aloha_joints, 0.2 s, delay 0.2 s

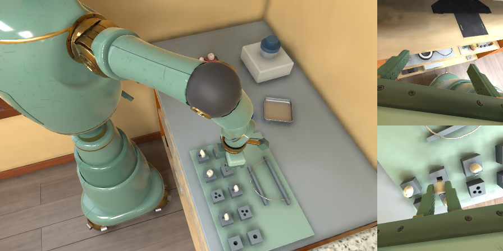R joints 10 110 -70 114 94 -30 60, 162 -547 961, 0 0 -100, -66 -75 0, 20. L joints -12 21 -36 97 -143 39 -54, 267 32 804, 32 -69 -65, -86 -50 11, 110. Torso joints 464. Base. Camera -229 -713 1787, 42 36 -83, 64 -77 -1
[-0.201, 0.362, -0.630, 1.687, -2.493, 0.673, -0.943, 1.00, 0.180, 1.927, -1.229, 1.996, 1.647, -0.532, 1.049, 0.18, 0.464, 0.000, 0.000, 0.000]

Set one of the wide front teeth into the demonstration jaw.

[-0.201, 0.363, -0.630, 1.688, -2.493, 0.673, -0.943, 1.00, 0.183, 1.939, -1.225, 2.003, 1.666, -0.538, 1.038, 0.00, 0.464, 0.000, 0.000, 0.000]
